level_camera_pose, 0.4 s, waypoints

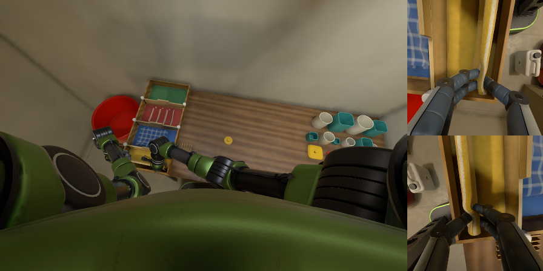R -252 945 182, -17 98 10, 18 -7 98, 0, tips 0 -8 147, 12 5 149, -12 5 148. L -446 945 220, 15 99 4, -18 7 -98, 0, tips 0 16 144, 12 0 146, -12 0 146. Base. Head 0 69. Camera 1016, 0 93 36, 100 0 0
R437736296483598510518493598000t500500500i500500500m500500500 L389736305515599504482507402000t500500500i500500500m500500500 B500500500 E500500

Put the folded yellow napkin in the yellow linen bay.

R437737297483598510518493598001t500509496i500490496m500492497 L389737306515599504482507402000t500492497i500507497m500507497
